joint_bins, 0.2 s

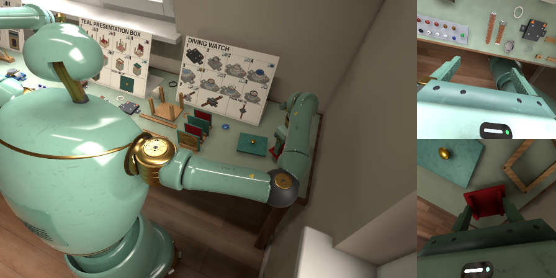R joints 105 84 -77 91 -132 120 -88, 495 -545 77, 1 0 -100, 80 -59 1, 67. L joints 36 131 2 130 161 -95 60, 377 348 209, 0 0 -100, 0 -100 0, 110. Torso joints 122. Base. Camera -121 -505 749, 60 26 -76, 42 -91 2

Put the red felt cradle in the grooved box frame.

136 117 136 150 117 155 164 132 128 128 128 128 128 128 128 255 128 128 128 128
